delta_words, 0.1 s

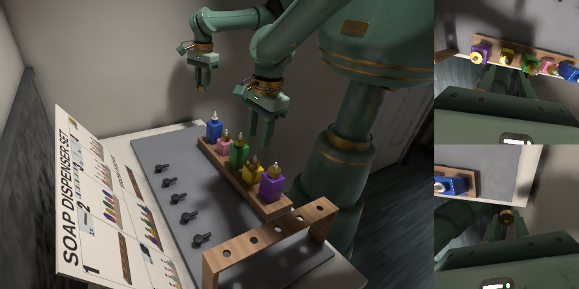R -40 307 869, 0 100 0, -76 0 65, 29. L 117 308 522, 0 100 0, -48 0 88, 45. Base. Camera 493, 2 54 84, 100 -4 0

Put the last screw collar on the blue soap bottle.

R right 4 near 12 ccw 4 close 29 L right 0 B500500500
